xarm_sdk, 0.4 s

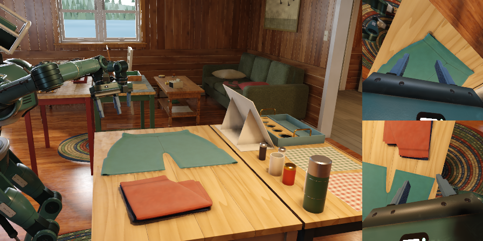R 471 -249 1062, 17 -36 -92, -92 -38 -2, 66. L 560 168 976, 0 -1 -100, 92 38 0, 66. Base. Camera 393 -1573 1462, 26 91 -31, 96 -27 1
right.set_servo_cartesian([470.7, -249.4, 1061.5, -178.9, -23.5, -67.9])
right.set_gripper_position(511)
left.set_servo_cartesian([560.2, 168.2, 976.0, -180.0, 0.3, 112.4])
left.set_gripper_position(510)
base.move(0.0, 0.0, 0.0)

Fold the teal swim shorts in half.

right.set_servo_cartesian([448.1, -252.0, 1032.3, -179.9, -21.9, -75.1])
left.set_servo_cartesian([566.0, 173.7, 964.1, -180.0, 0.0, 104.8])
